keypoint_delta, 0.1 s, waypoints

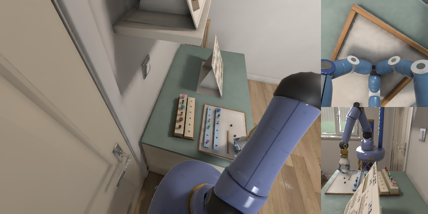R 442 773 258, 0 100 0, -96 0 28, 9, tips 0 -13 133, 9 5 133, -12 7 133. Base. Camera 782, 0 80 60, 100 0 0

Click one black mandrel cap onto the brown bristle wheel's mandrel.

R500497500492501503508501498t500503498i495497496m505497497
